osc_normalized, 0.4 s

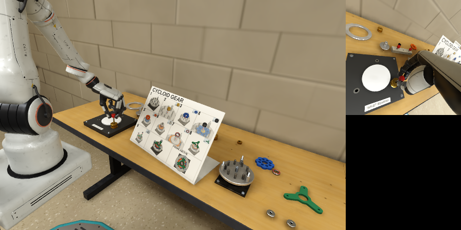R 489 70 99, 0 0 -100, 71 -70 0, 13, tips 21 48 177, 34 83 178, 9 82 177, -14 61 80, -31 59 73. Base. Camera -213 -624 565, 81 39 -43, 46 -89 5

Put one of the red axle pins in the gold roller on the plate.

[-0.002, 0.001, -0.038, 0.000, 0.000, 0.000, 1.00, 0.000, 0.000, 0.000, 0.000, 0.000, 0.000, 0.000, 0.000, 0.000, 0.000, 0.000, 0.000, 0.000, 0.000, 0.000, 0.000, 0.000, 0.000]
